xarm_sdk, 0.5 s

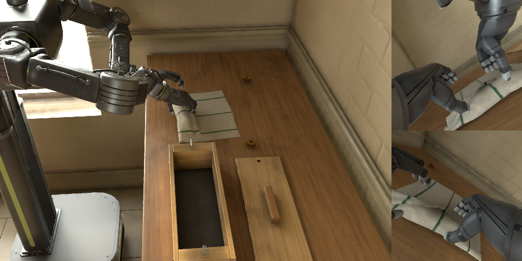R 516 -35 53, 12 20 -97, 99 4 14, 52, tips 12 7 104, 18 71 105, 3 71 105, -11 72 102, -23 74 92. L 493 59 68, 66 -16 -73, -74 -3 -67, 57, tips 13 -5 105, 18 -74 105, 3 -74 105, -10 -75 102, -24 -76 91. Base. Camera 473 -1210 893, 6 78 -62, 100 -8 0
right.set_servo_cartesian([515.7, -34.7, 53.1, 172.0, -11.2, 94.1])
right.set_gripper_position(546)
right.move_thumb(12.5, 7.0, 104.5)
right.move_index(17.8, 71.4, 105.5)
right.move_middle(3.1, 71.4, 105.1)
right.move_ring(-10.9, 71.8, 102.4)
right.move_little(-23.5, 73.6, 91.6)
left.set_servo_cartesian([492.6, 59.1, 68.3, -137.7, -8.1, -94.8])
left.set_gripper_position(596)
left.move_thumb(12.7, -4.9, 104.9)
left.move_index(17.6, -74.0, 105.3)
left.move_middle(3.3, -74.1, 105.4)
left.move_ring(-10.2, -74.7, 101.7)
left.move_little(-23.7, -75.8, 91.5)
base.move(0.0, 0.0, 0.0)

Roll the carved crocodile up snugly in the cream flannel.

right.set_servo_cartesian([516.1, -35.3, 42.3, 171.8, -11.1, 94.1])
right.set_gripper_position(541)
right.move_thumb(12.6, 7.9, 104.5)
right.move_index(17.8, 71.6, 105.5)
right.move_middle(3.2, 71.5, 105.1)
right.move_ring(-10.8, 71.6, 102.4)
right.move_little(-23.3, 73.0, 91.5)
left.set_servo_cartesian([492.8, 58.7, 68.7, -137.5, -8.1, -94.9])
left.set_gripper_position(595)
left.move_thumb(12.8, -4.7, 104.9)
left.move_index(17.6, -73.7, 104.6)
left.move_middle(3.3, -74.0, 105.4)
left.move_ring(-10.2, -75.4, 101.7)
left.move_little(-23.6, -76.4, 91.0)
base.move(0.2, -0.1, 0.0)
